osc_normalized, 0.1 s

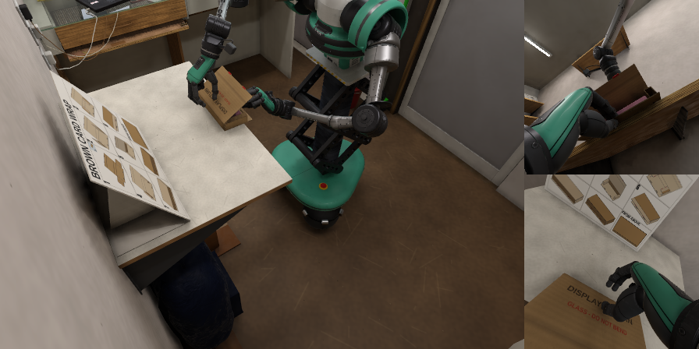R 623 71 1009, -11 13 -98, 99 3 -11, 29, tips 15 25 124, 24 69 125, 6 69 125, -10 40 66, -21 39 60. L 525 76 951, 100 -7 -7, -7 -1 -100, 0, tips 13 -42 124, 21 -53 126, 5 -53 125, -10 -43 56, -22 -41 51. Base. Camera 934 932 1694, -33 -55 -77, -86 52 -1

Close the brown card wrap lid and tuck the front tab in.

[-0.008, -0.002, -0.022, -0.007, 0.039, 0.004, 0.39, 0.000, 0.000, 0.000, 0.000, 0.000, 0.000, 0.000, 0.000, 0.000, 0.000, 0.000, 0.000, 0.000, 0.000, 0.000, 0.000, 0.000, 0.000, 0.000, 0.000, 0.000, 1.00, 0.000, 0.000, 0.000, 0.000, 0.000, 0.000, 0.000, 0.000, 0.000, 0.000, 0.000, 0.000, 0.000, 0.000, 0.000, 0.000, 0.000, 0.000]
